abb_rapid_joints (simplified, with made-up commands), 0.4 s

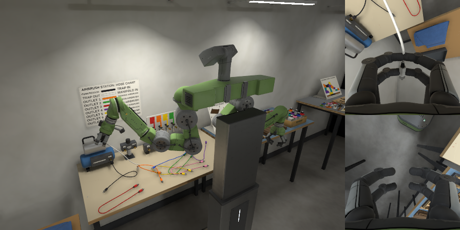R joints 102 -44 91 69 113 156 -14, 14 -511 199, 0 0 -100, 91 41 0, 25, tips 19 -21 131, 18 21 131, -18 21 131, -18 -21 131. L joints 63 -12 96 58 62 -150 -26, 298 617 410, 22 42 -88, -90 43 -2, 0, tips 19 6 129, 18 -4 129, -18 -11 128, -18 11 129. Torso joints 833. Base. Camera -759 723 982, 81 -43 -39, -48 -88 -3
T_ROB_R: MoveAbsJ [102.0,-44.0,91.2,68.6,112.8,156.4,-13.6], v10, fine, tool0;
T_ROB_R: g_MoveTo 25.4;
T_ROB_R: Set_thumb [18.6,-20.7,130.8];
T_ROB_R: Set_index [18.4,20.8,130.6];
T_ROB_R: Set_middle [-18.4,20.7,130.8];
T_ROB_R: Set_ring [-18.4,-20.7,130.7];
T_ROB_L: MoveAbsJ [62.6,-11.9,96.2,57.6,61.9,-150.1,-25.7], v10, fine, tool0;
T_ROB_L: g_MoveTo 0.0;
T_ROB_L: Set_thumb [18.9,6.2,128.7];
T_ROB_L: Set_index [18.4,-3.9,128.6];
T_ROB_L: Set_middle [-18.4,-11.2,128.0];
T_ROB_L: Set_ring [-18.4,11.3,128.6];
Set_torso [833.4];
Set_base [0.0,0.0,0.0];

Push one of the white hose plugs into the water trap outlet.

T_ROB_R: MoveAbsJ [102.0,-43.9,91.1,68.5,112.8,156.3,-13.5], v10, fine, tool0;
T_ROB_R: g_MoveTo 25.2;
T_ROB_R: Set_thumb [18.5,-21.0,130.5];
T_ROB_R: Set_index [18.4,20.5,130.4];
T_ROB_R: Set_middle [-18.4,21.0,131.0];
T_ROB_R: Set_ring [-18.4,-20.1,130.7];
T_ROB_L: MoveAbsJ [59.1,-15.2,95.5,69.9,61.0,-148.8,-35.3], v150, fine, tool0;
T_ROB_L: Set_thumb [18.2,-8.2,117.7];
T_ROB_L: Set_index [18.4,19.2,109.9];
T_ROB_L: Set_middle [-18.4,11.9,112.9];
T_ROB_L: Set_ring [-18.4,-12.6,111.3];
Set_base [0.0,0.1,0.0];
